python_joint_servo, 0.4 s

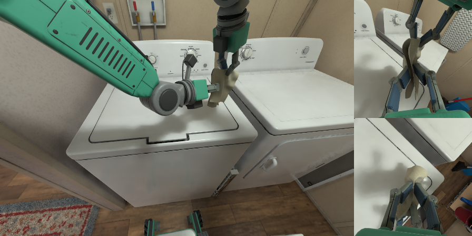R joints 155 12 31 102 -47 -68 -74, 498 -237 1133, 17 -30 -94, -87 -49 0, 4. L joints 138 -8 47 112 -17 39 18, 460 -188 1092, 48 -85 -24, -66 -52 54, 3. Torso joints 292. Base. Head -8 44. Camera 125 -13 1300, 71 -10 -70, -14 -99 0
right.servo_j([2.709, 0.210, 0.546, 1.772, -0.816, -1.191, -1.291])
right.gripper.move(0.004)
left.servo_j([2.401, -0.143, 0.813, 1.959, -0.302, 0.686, 0.319])
left.gripper.move(0.003)
torso.move(0.292)
base.move(0.000, 0.000, 0.000)
head.move(-0.140, 0.767)

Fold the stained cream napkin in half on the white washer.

right.servo_j([2.715, 0.210, 0.554, 1.765, -0.809, -1.204, -1.303])
right.gripper.move(0.044)
left.servo_j([2.428, -0.166, 0.790, 1.960, -0.325, 0.695, 0.275])
left.gripper.move(0.000)
head.move(-0.143, 0.767)
